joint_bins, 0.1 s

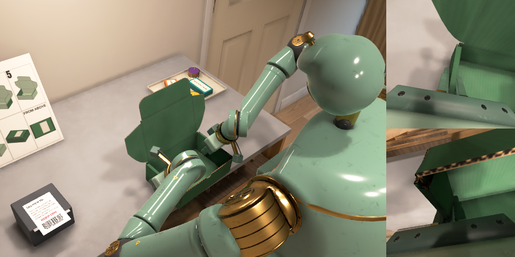R joints 99 22 -127 114 65 -73 -49, 457 -94 31, 47 2 -88, -3 100 0, 15. L joints 45 34 -70 119 49 -108 108, 455 124 27, 58 1 -82, 3 -100 0, 9. Torso joints 362. Base. Camera -131 626 954, 50 -55 -67, -68 -73 8

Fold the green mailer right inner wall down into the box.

128 129 128 128 127 129 128 0 128 128 128 128 128 128 128 0 128 128 128 128
